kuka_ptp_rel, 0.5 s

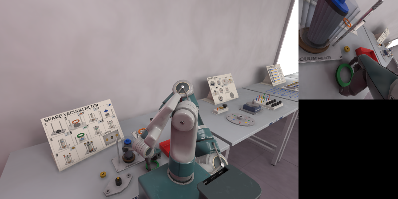R joints 131 16 -125 136 96 -85 147, 350 -83 14, -13 -12 -98, 71 -71 -1, 51, tips 15 2 124, 15 92 125, 6 45 62, -10 43 56, -22 41 51. Torso joints 563. Base. Camera -204 253 657, 80 -47 -37, -51 -86 -2

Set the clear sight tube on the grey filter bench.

PTP_REL {A1 0.25, A2 0.21, A3 0.16, A4 0.01, A5 0.23, A6 -0.14, A7 -0.29}
GRIP(60.9)
SET_thumb({thumb_x 0.0, thumb_y -5.6, thumb_z 0.0})
SET_index({index_x -0.2, index_y 4.4, index_z 0.0})
SET_middle({middle_x 0.0, middle_y -1.1, middle_z 10.3})
SET_ring({ring_x 0.2, ring_y -2.8, ring_z 7.9})
SET_little({little_x -0.1, little_y -1.0, little_z 4.6})
